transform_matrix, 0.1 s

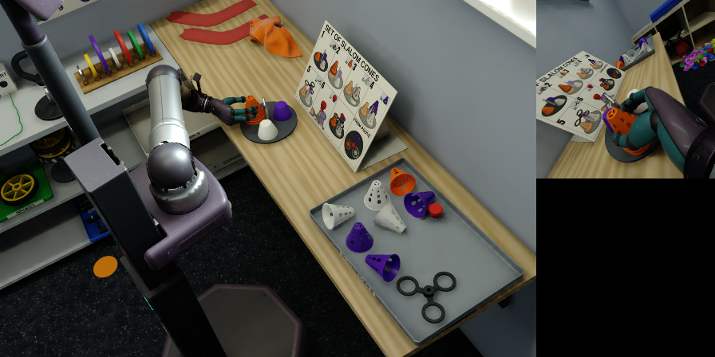R 490 354 69, 92 -26 -28, -27 -96 0, 44, tips 15 13 125, 24 69 125, 6 75 125, -10 41 61, -22 40 55. Base. Camera -191 -992 1434, 29 58 -76, 79 -60 -16
matrix: 0.269 -0.271 0.924 0.490 -0.080 -0.963 -0.259 0.354 0.960 -0.004 -0.281 0.069; gripper: 0.044; thumb: 0.015 0.013 0.125; index: 0.024 0.069 0.125; middle: 0.006 0.075 0.125; ring: -0.010 0.041 0.061; little: -0.022 0.040 0.055
base: 0.000 0.000 0.000

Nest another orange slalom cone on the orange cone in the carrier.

gripper: 0.029; thumb: 0.015 0.017 0.125; index: 0.024 0.067 0.125; middle: 0.006 0.073 0.124; little: -0.021 0.040 0.055
